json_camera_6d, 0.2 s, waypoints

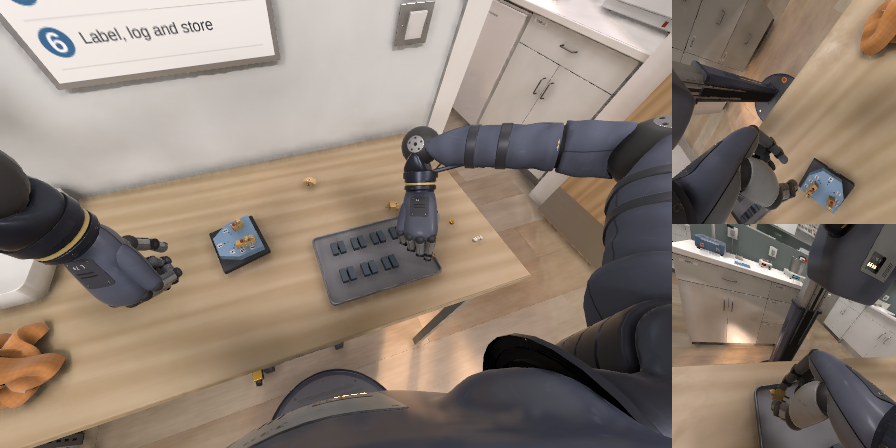R 197 61 570, 26 70 66, -29 71 -64, 4, tips 16 32 124, 16 59 125, 7 44 66, -10 41 59, -21 41 53. L -262 57 400, 7 -10 99, -20 -98 -8, 14, tips 15 -27 124, 15 -67 126, 7 -43 73, -10 -40 66, -21 -39 60. Base. Camera 550, 0 -58 -81
{"right": {"position": [0.197, 0.061, 0.570], "rotation": [0.921, 0.031, -0.388, -0.294, 0.710, -0.640], "gripper": 0.004, "thumb": [0.016, 0.032, 0.124], "index": [0.016, 0.059, 0.125], "middle": [0.007, 0.044, 0.066], "ring": [-0.010, 0.041, 0.059], "little": [-0.021, 0.041, 0.053]}, "left": {"position": [-0.262, 0.057, 0.400], "rotation": [-0.976, 0.196, 0.090, -0.204, -0.975, -0.085], "gripper": 0.014, "thumb": [0.015, -0.027, 0.124], "index": [0.015, -0.067, 0.126], "middle": [0.007, -0.043, 0.073], "ring": [-0.010, -0.040, 0.066], "little": [-0.021, -0.039, 0.060]}, "base": [0.000, 0.000, 0.000]}

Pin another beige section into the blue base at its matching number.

{"right": {"position": [0.178, 0.060, 0.563], "rotation": [0.932, 0.157, -0.328, -0.348, 0.646, -0.680], "gripper": 0.000, "thumb": [0.016, 0.037, 0.123], "index": [0.017, 0.053, 0.124], "middle": [0.007, 0.044, 0.067], "ring": [-0.010, 0.041, 0.059], "little": [-0.021, 0.040, 0.053]}, "left": {"position": [-0.262, 0.057, 0.400], "rotation": [-0.976, 0.196, 0.090, -0.204, -0.975, -0.085], "gripper": 0.014, "thumb": [0.015, -0.026, 0.124], "index": [0.015, -0.067, 0.125], "middle": [0.007, -0.043, 0.074], "ring": [-0.010, -0.040, 0.066], "little": [-0.021, -0.039, 0.060]}, "base": [0.000, 0.000, 0.000]}
